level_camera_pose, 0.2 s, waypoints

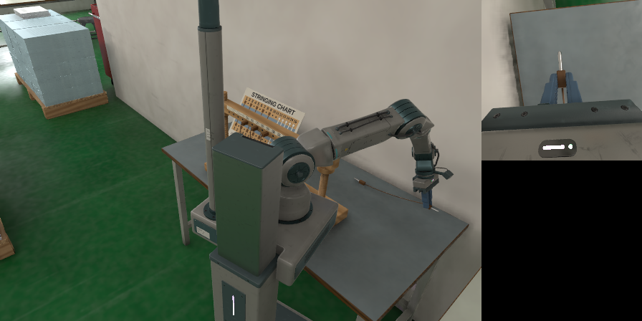R 741 910 1064, 22 94 -26, -77 1 -64, 13. Base. Camera 977, 0 55 83, 100 0 0
R685727516522594474423501436013 B500500500

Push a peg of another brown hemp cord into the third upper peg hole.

R685718517522594474423500436000
